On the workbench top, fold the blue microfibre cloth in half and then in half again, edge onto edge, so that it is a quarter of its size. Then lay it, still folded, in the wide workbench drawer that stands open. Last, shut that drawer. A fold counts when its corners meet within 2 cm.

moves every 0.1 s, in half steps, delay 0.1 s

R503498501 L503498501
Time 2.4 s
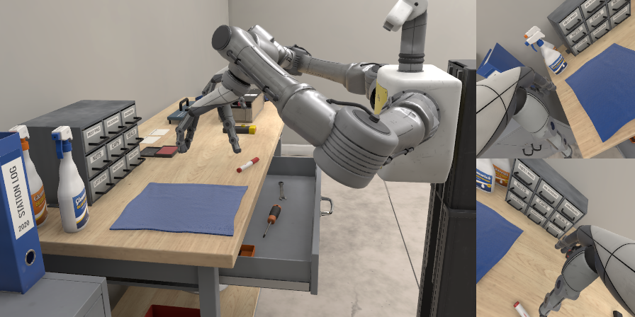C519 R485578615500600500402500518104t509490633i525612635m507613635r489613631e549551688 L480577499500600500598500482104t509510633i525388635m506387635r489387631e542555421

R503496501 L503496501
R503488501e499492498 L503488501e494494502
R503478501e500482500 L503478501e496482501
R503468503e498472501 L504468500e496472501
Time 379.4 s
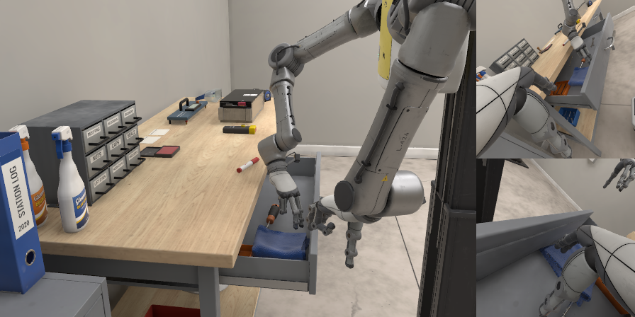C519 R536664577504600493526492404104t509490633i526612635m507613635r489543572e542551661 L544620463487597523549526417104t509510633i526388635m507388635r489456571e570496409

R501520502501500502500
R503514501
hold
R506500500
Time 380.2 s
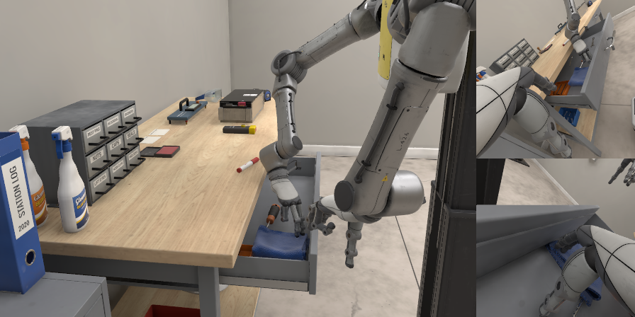C519 R537667577503600493526493404104t509490633i525612635m507613635r489543572e543554660 L544620463487597523549526417104t509510633i526388635m507388635r489456571e570496409

hold
hold
hold
R503492501
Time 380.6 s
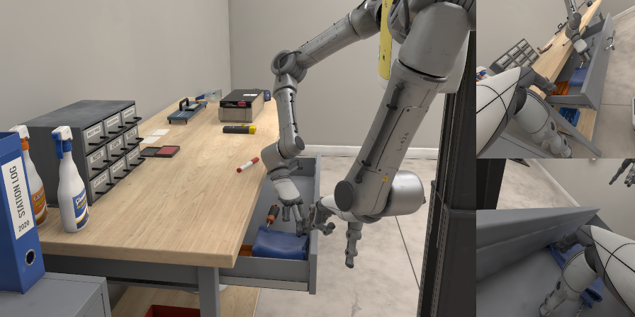C519 R538667577503600493526493404104t509490633i525612635m507613635r489543572e543554660 L544620463487597523549526417104t509510633i526388635m507388635r489456571e570496409

R501482502e489482500
R499468503
R500454504500502500500
R496436512500506500500
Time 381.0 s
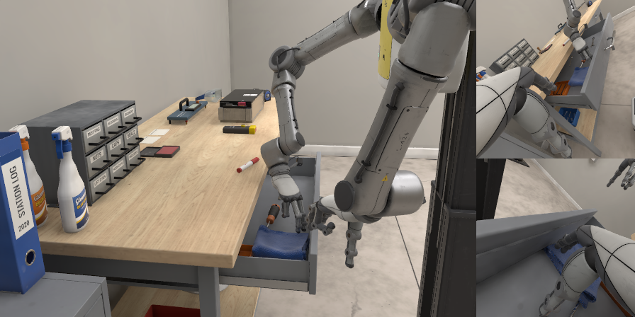C519 R537660578503600494525493403104t509490633i525612635m507613635r489543572e540549662 L544620463487596523549526417104t509510633i526388635m507388635r489456571e570496409

R494418517500512500500
R492410520500514500500
R494410524500516500500
R491414533502520499500
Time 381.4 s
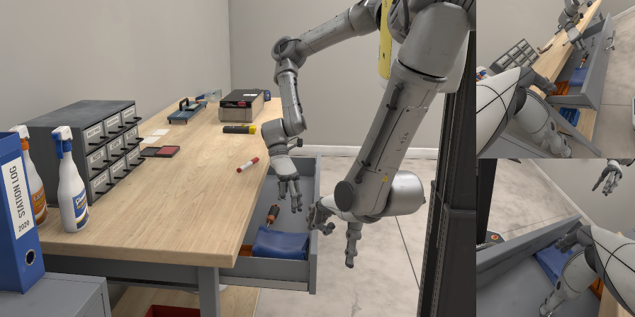C519 R535644581502600494517494402104t509490633i525612635m507613635r489543572e546541675 L544620463487596523549526417104t509510633i526388635m507388635r489456571e570496409

R491420544504524500500
R492426554505528502500
R492432559505530502500
R494444553505528502500
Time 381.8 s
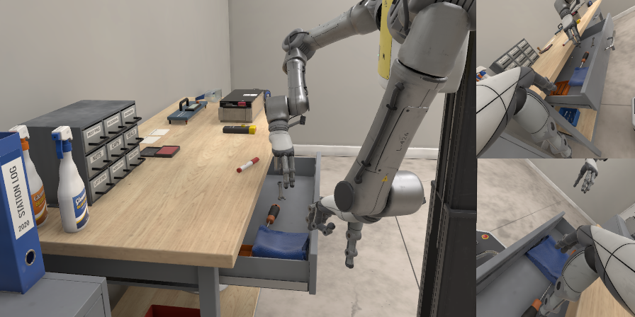C519 R532628592500600497497497400104t509490633i525612635m507613635r489543572e559536690 L544620463487596523549526417104t509510633i526388635m507388635r489456571e570496409

R495456543504522500500
R498476524504512499500
hold
hold
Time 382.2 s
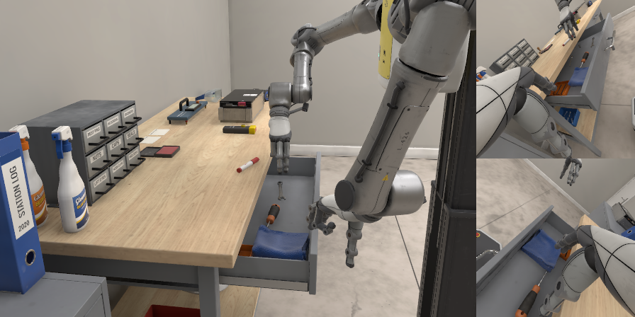C519 R531622597500600500487500401104t509490633i525612635m507613635r489543572e564534695 L544620463487596523549526417104t509510633i526388635m507388635r489456571e570496409

hold
L512514515501500502500
R503498503 L521530526503500503500e514548493
L526542535506500504500e536568487
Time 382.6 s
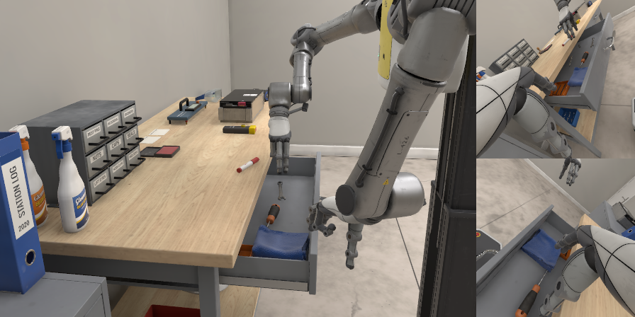C519 R531622597500600500487500401104t509490633i525612635m507613635r489543572e564534695 L545623466486596524548528417104t509510633i526388635m507388635r489456571e570501409

L529546538506500504500
L531550542506500504500
L533558548508500505500
L539570558508498505500
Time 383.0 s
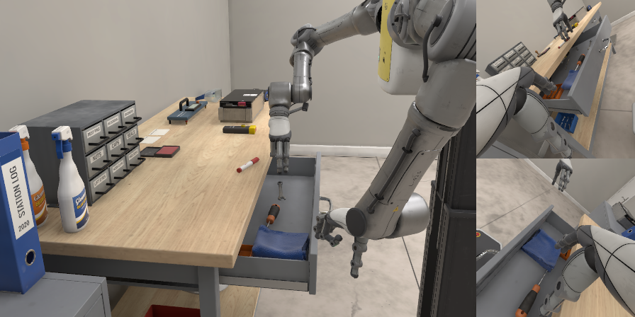C519 R531622597500600500487500401104t509490633i525612635m507613635r489543572e564534695 L551635475484594529547533418104t509510633i526388635m507388635r489456571e580518406

L541578564508498505500
L539582564508500505500
L529584562507500506500
L519584563506500504500
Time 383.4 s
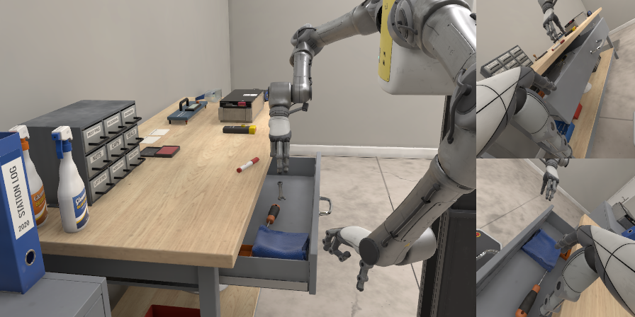C519 R531622597500600500487500401104t509490633i525612635m507613635r489543572e564534695 L558652488480591535546541421104t509510633i526388635m507388635r489456571e591542410

L510574556
L503562544
L500546530
L499532522
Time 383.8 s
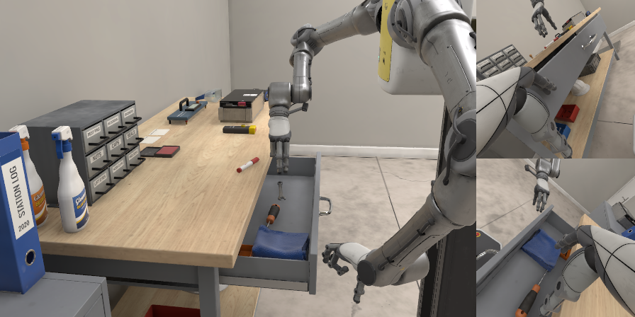C519 R531622597500600500487500401104t509490633i525612635m507613635r489543572e564534695 L559666498479591537546542422104t509510633i526388635m507388635r489456571e593558417

L500516513
hold
L502500499
hold
hold
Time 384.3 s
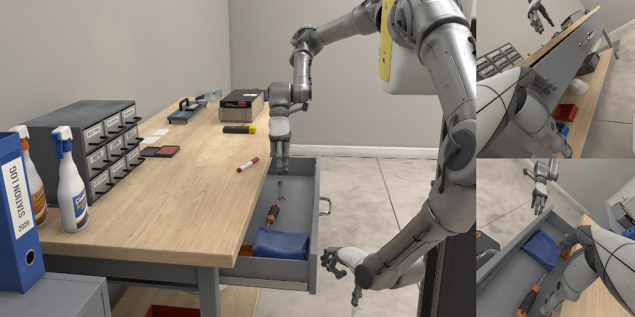C519 R531622597500600500487500401104t509490633i525612635m507613635r489543572e564534695 L559668499479591536546542422104t509510633i526388635m507388635r489456571e592560419

hold
L491500503501498502500
L479500508503494503500
L474500510506494504500
L470502511506492504500
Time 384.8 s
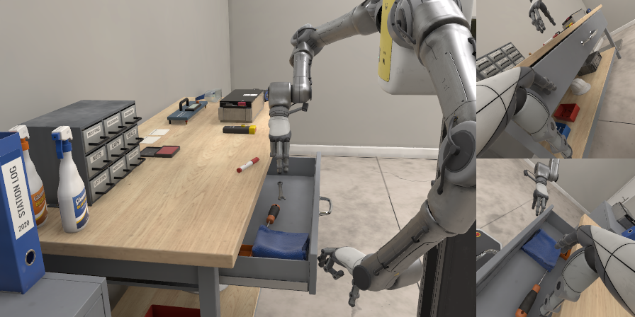C519 R531622597500600500487500401104t509490633i525612635m507613635r489543572e564534695 L556669500477590537547544423104t509510633i526388635m508389635r489456571e592562420

L456504512506490504500m498497500
L444504517506488504500m497495500
L433504521507486506500m496494500
L425506522509482507500m496494499
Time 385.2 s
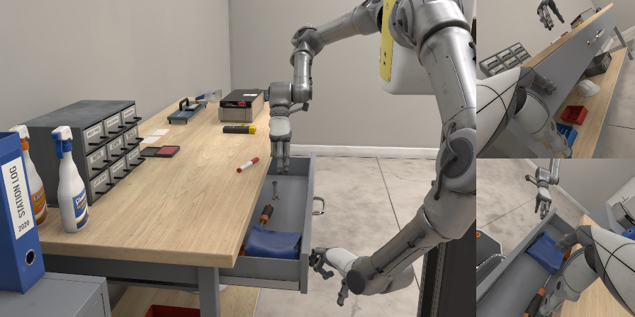C519 R531622597500600500487500401104t509490633i525612635m507613635r489543572e564534695 L545669503470587540550550430104t509510633i526388635m510391636r489456571e592567423

L420506521509480507500m495493499
L420504521509482507500m494493499
L423504522509482507500
L421504523510482509500m495494499
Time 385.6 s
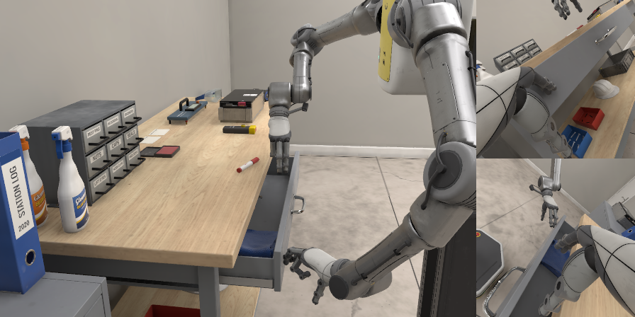C519 R531622597500600500487500401104t509490633i525612635m507613635r489543572e564534695 L531671507462582542554557438104t509510633i526388635m508389636r489456571e589575430

L422504520508482510500
L422502520508482510500
L422504520508482510500m496494499
L425504522507484508500
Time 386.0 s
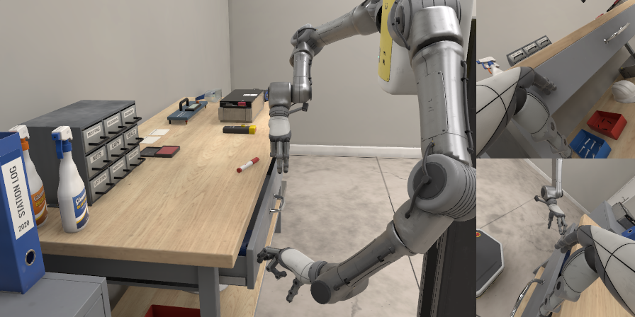C519 R531622597500600500487500401104t509490633i525612635m507613635r489543572e564534695 L515672511452577543557564448104t509510633i526388635m506388635r489456571e586583439

L434502518507486506500m497494499
L448500515505488507500
L460500513504490505500m499495499
L469500509503492503500m500497499
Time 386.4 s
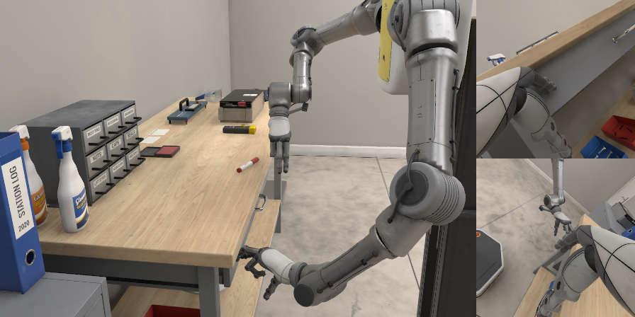C519 R531622597500600500487500401104t509490633i525612635m507613635r489543572e564534695 L502673515445572541558569456104t509510633i526388635m504385635r489456571e582588446

L477500507501494504500
L485500506501494502500m502502501
Lm502502501
L494502502
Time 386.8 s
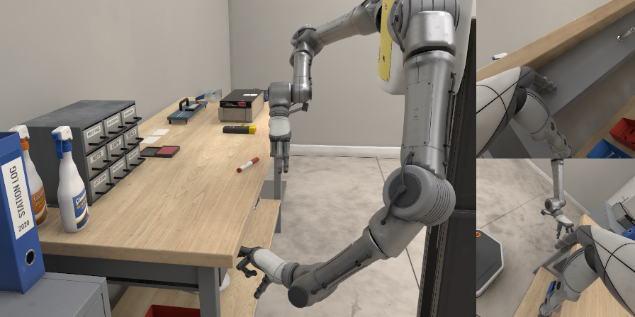C519 R531622597500600500487500401104t509490633i525612635m507613635r489543572e564534695 L498672516441570541558571460104t509510633i526388635m506387635r489456571e581589449

Lm500499501
hold
L503500501
L518498496m499496500
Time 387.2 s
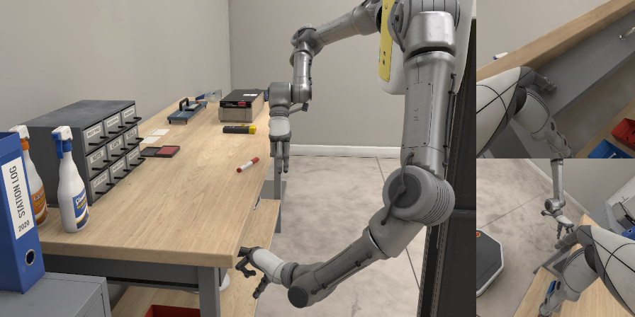C519 R531622597500600500487500401104t509490633i525612635m507613635r489543572e564534695 L497673516441570540558571460104t509510633i526388635m508390636r489456571e581589449

L536498489m499496500
L559496480
L573492477m500501500e559490476
L579490477e566490477
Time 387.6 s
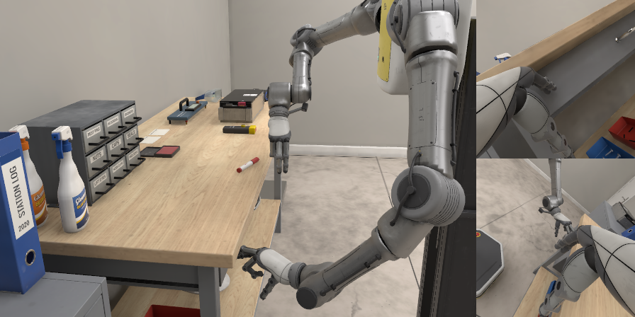C519 R531622597500600500487500401104t509490633i525612635m507613635r489543572e564534695 L508672512442571540559570460104t509510633i526388635m507386636r489456571e590588445

L576490476e563490481
L563492479e552490485
L548496486e539492490
L527498492
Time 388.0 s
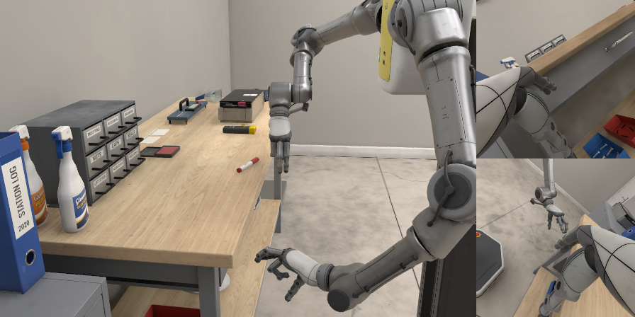C519 R531622597500600500487500401104t509490633i525612635m507613635r489543572e564534695 L520670508442571540559570460104t509510633i526388635m507387636r489456571e602585441

L512498498
L502498499501500502500
hold
hold
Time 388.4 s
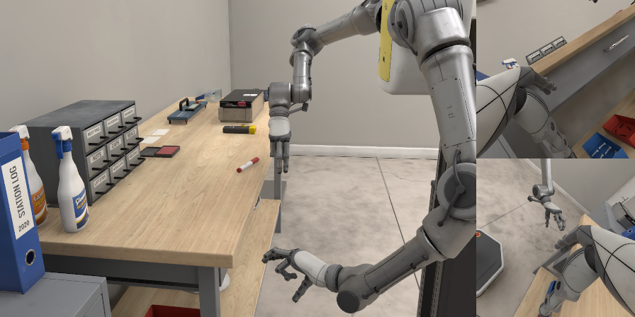C519 R531622597500600500487500401104t509490633i525612635m507613635r489543572e564534695 L522671508442571540558571460104t509510633i526388635m507387636r489456571e603585441

L503498501
hold
hold
hold
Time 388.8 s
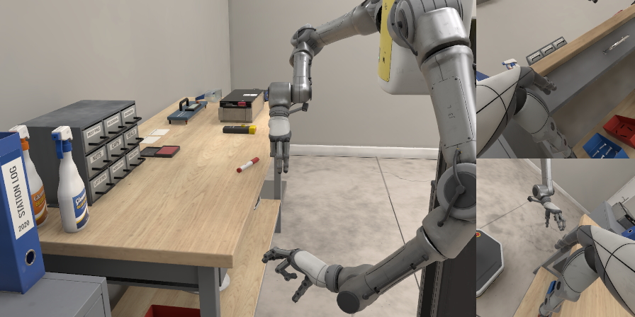C519 R531622597500600500487500401104t509490633i525612635m507613635r489543572e564534695 L522670508442571540558571460104t509510633i526388635m507387636r489456571e603585441

hold
hold
hold
hold
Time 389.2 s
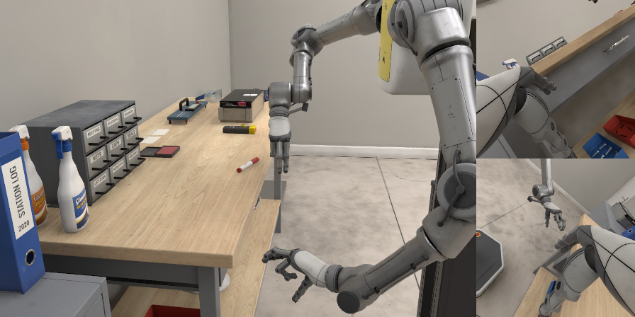C519 R531622597500600500487500401104t509490633i525612635m507613635r489543572e564534695 L522670508442571540558571460104t509510633i526388635m507387636r489456571e603585441

done
